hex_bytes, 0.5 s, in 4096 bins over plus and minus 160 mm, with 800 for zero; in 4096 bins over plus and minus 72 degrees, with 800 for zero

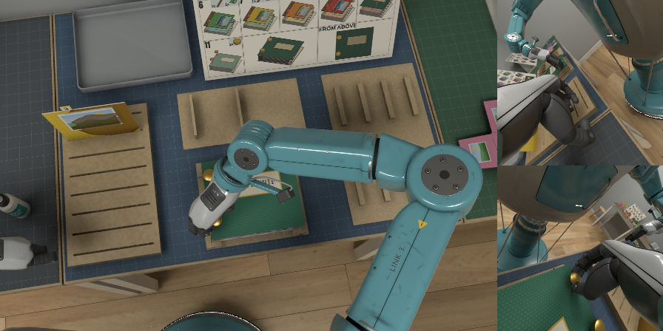R -64 920 178, 0 100 0, -78 0 -63, 14, tips 10 32 123, 24 60 124, 11 61 125. L -387 885 93, 0 100 0, -99 0 -15, 23, tips 16 -20 106, 17 -73 107, 6 -44 74. Base. Camera 979, 0 95 30, 100 0 0

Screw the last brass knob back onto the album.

800800800800800800B7C7AD6B58588148D482E82D904835800800800800800800C21800800800800800800800800800800800800
